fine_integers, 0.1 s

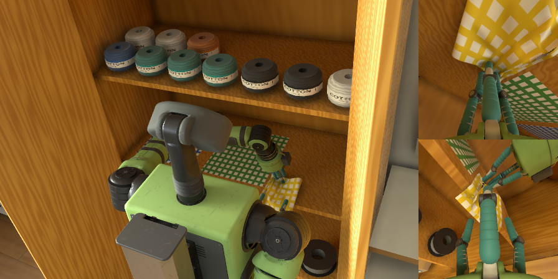R 401 -52 1, 100 0 0, 0 0 100, 77. L 511 -33 18, 31 -14 -94, -85 40 -34, 18. Camera -535 -449 1073, 67 43 -61, 45 -88 -13
40056,-5187,138,12072,12053,12046,7696,51127,-3339,1766,-15645,24669,-4295,1792

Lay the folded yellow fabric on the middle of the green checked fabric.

41951,-5300,238,12089,12080,12050,7693,51156,-3344,1570,-15649,24677,-4272,1801
